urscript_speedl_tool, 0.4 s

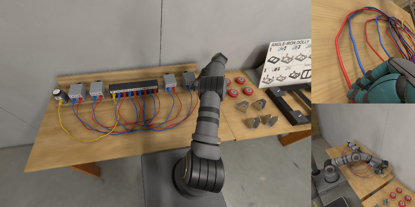R 249 644 574, 2 96 29, -84 17 -51, 0, tips 22 36 104, 22 50 108, 6 47 107. Base. Head -9 55. Camera 1553, 0 82 58, 100 0 0

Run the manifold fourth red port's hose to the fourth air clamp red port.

speedl(in_tool([0.009, 0.004, -0.006, 0.00, 0.00, 0.00]), a=5)
rq_move(255)
set_thumb([0.008, -0.003, 0.000])
set_index([0.001, 0.008, 0.002])
set_middle([0.000, 0.006, 0.000])
set_base([0.001, 0.000, 0.001])
set_head([0.00, 0.00])
